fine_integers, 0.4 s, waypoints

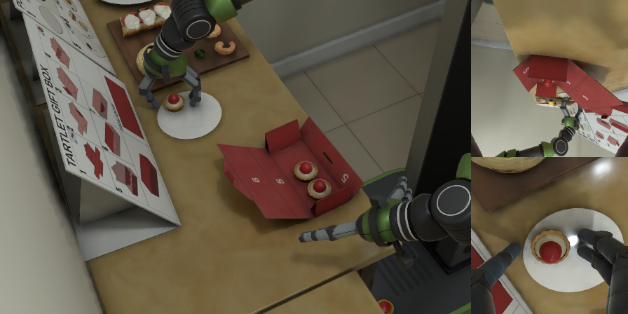R 488 -304 24, 0 0 -100, -95 32 0, 68, tips 0 -43 146, 12 42 146, -12 42 146. L 327 163 90, -2 -72 -70, 100 1 -4, 126, tips 0 103 127, 12 -102 129, -12 -101 129. Base. Camera 723 640 1014, -23 -58 -78, -90 44 -7
48833,-30383,2360,18296,-25490,-6,6770,0,-4308,14551,1151,4178,14646,-1152,4166,14647,32699,16260,8993,17355,17847,-7738,12610,0,10314,12666,1151,-10216,12864,-1152,-10130,12923,0,0,0

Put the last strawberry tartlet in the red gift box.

48856,-30385,2380,18299,-25494,3,5264,0,-3477,14553,1152,3367,14648,-1151,3355,14649,32701,16251,8997,17362,17849,-7732,12610,0,10308,12673,1151,-10247,12837,-1152,-10246,12817,0,3,1
